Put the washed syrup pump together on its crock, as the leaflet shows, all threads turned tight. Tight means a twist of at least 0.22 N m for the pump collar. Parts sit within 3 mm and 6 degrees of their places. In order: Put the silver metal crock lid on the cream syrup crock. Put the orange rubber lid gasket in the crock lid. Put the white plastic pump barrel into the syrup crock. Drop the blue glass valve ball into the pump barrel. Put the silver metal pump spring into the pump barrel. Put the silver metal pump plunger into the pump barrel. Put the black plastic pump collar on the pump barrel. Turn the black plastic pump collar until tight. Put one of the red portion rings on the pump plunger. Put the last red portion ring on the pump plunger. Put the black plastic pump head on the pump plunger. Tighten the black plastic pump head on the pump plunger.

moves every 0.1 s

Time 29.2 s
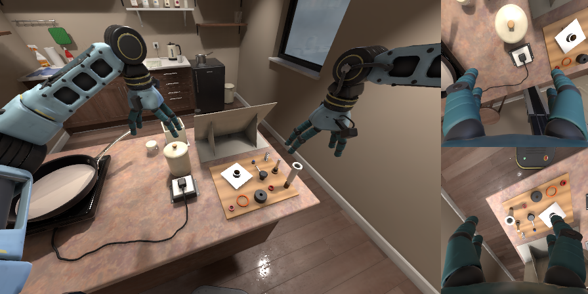C543 R570576329499600499400499509112t519434631i519566631m481566631r481434631e596506258 L450568345499600501600501491112t519566631i519434631m481434631r481566631e402545294 E505543

R500499499 L500499499
B500500498
B500501492
B500503483
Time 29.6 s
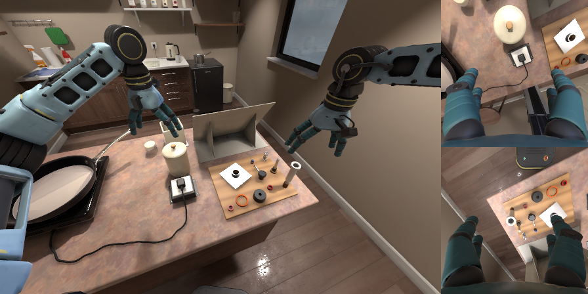C543 R570576329499600499400499509112t519434631i519566631m481566631r481434631e596506258 L450568346499600501600501491112t519566631i519434631m481434631r481566631e402545293 E505543

R500500498 B500505474
R500500498 L500500498 B499506465
B499508458
B499509451
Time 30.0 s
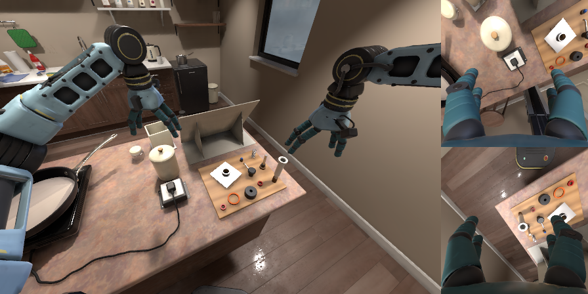C543 R570576329499600499400499509112t519434631i519566631m481566631r481434631e596506259 L450568345499600501600501491112t519566631i519434631m481434631r481566631e401545292 E505543

B500510444
B500511437
B500512432
B499512428
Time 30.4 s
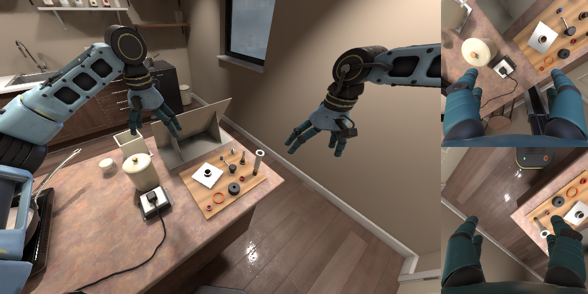C543 R570576329499600499400499509112t519434631i519566631m481566631r481434631e595506260 L450569345499600501600501491112t519566631i519434631m481434631r481566631e400545291 E505543

B499513424
B500514421
B500514419
B499514418
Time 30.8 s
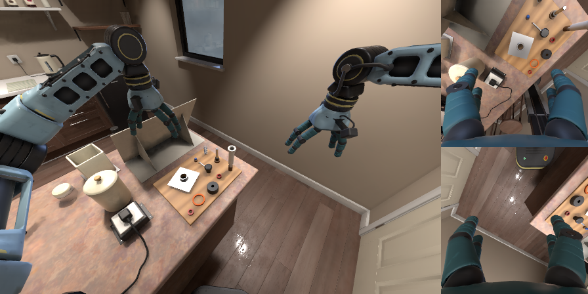C543 R570576329499600499400499509112t519434631i519566631m481566631r481434631e595506261 L450568345499600501600501491112t519566631i519434631m481434631r481566631e400545291 E505543

B499515418
B500515418
B500514420
B500513423
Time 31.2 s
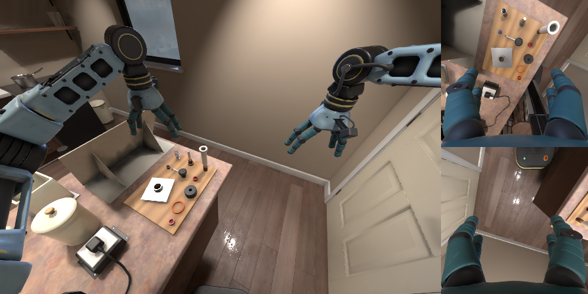C543 R570576329499600499400499509112t519434631i519566631m481566631r481434631e596506260 L450568345499600501600501491112t519566631i519434631m481434631r481566631e400545291 E505543

B499513427
B499512431
B499511437
B500510443
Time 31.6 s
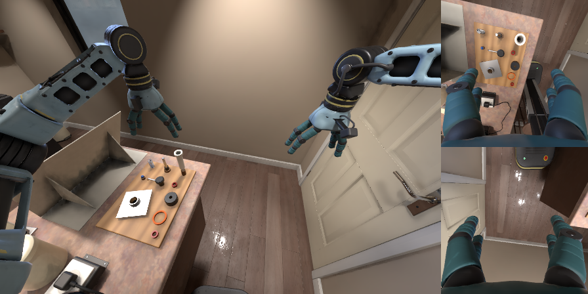C543 R570576329499600500400499509112t519434631i519566631m481566631r481434631e596506260 L450568345499600501600501491112t519566631i519434631m481434631r481566631e401545292 E505543

B500509449
B500508456
B499506464
B499505472
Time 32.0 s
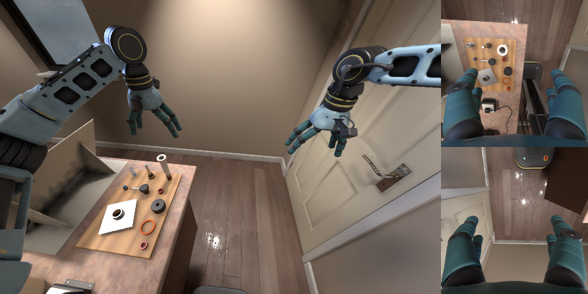C543 R570576329499600499400499509112t519434631i519566631m481566631r481434631e596506258 L450569345499600501600501491112t519566631i519434631m481434631r481566631e401545292 E505543

B500503481
B500502489
hold
hold
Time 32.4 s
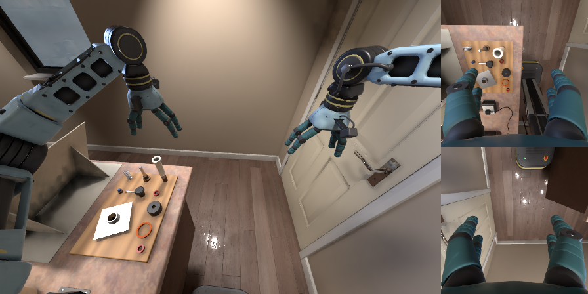C543 R570576329499600499400499509112t519434631i519566631m481566631r481434631e596506258 L450568346499600501600501491112t519566631i519434631m481434631r481566631e402545294 E505543

hold
hold
hold
R500498498 L500498498
R500492499e499493502 L500492499e501492501
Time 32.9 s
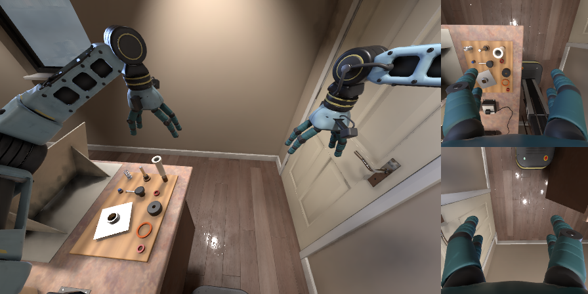C543 R570576329499600499400499509112t519434631i519566631m481566631r481434631e596506258 L450568345499600501600501491112t519566631i519434631m481434631r481566631e402545294 E505543

R500483499e499484502 L500483499e501483501
R500473499e499476502 L500473499e502475501
R500467498e498472501 L500466498e503471502
R500467498e498472501 L500466498e503470502
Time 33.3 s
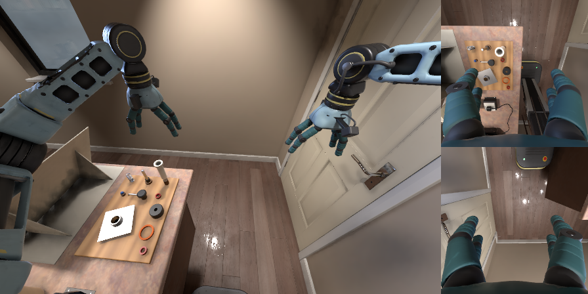C543 R570575329499600500400499509112t519434631i519566631m481566631r481434631e596507257 L450567345500600501600501491112t519566631i519434631m481434631r481566631e402546294 E505543

R500470498e499473502 L500470498e502472501
R500471499e499473502 L500472499e502472501
R500475499e500474503 L500475499e501474501
R500482499e500478504 L500482499e500479500
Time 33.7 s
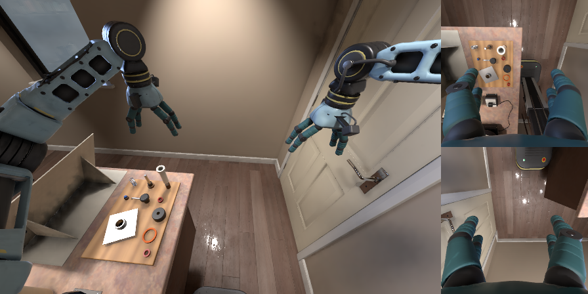C543 R570575329499600500400499509112t519434631i519566631m481566631r481434631e596507257 L450567346499600501600501491112t519566631i519434631m481434631r481566631e402546294 E505543

hold
hold
hold
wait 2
E509500
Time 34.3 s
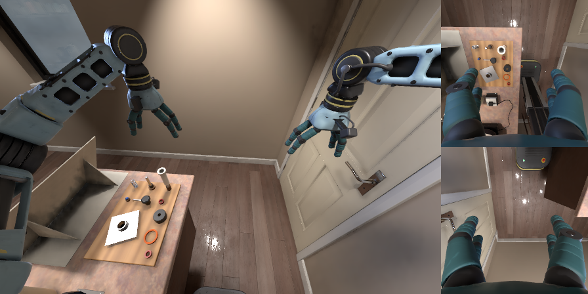C543 R570576329499600499400499509112t519434631i519566631m481566631r481434631e596506258 L450569345499600501600501491112t519566631i519434631m481434631r481566631e402545294 E505543

E533501
E566503
E598505
E622506
